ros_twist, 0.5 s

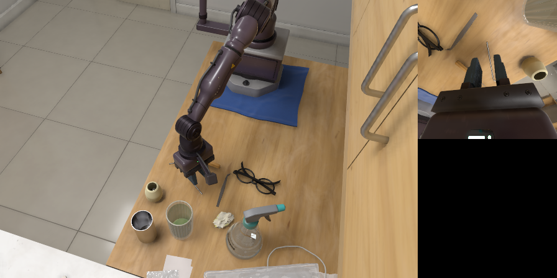R 539 -47 85, 10 14 -98, 82 -57 0, 26. Camera 950 95 845, -57 -16 -81, -29 96 2

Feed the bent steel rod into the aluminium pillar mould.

twist: {linear: {x: 0.013, y: 0.017, z: -0.062}, angular: {x: 0.00, y: 0.00, z: -0.02}}
gripper: {position: 0.026}
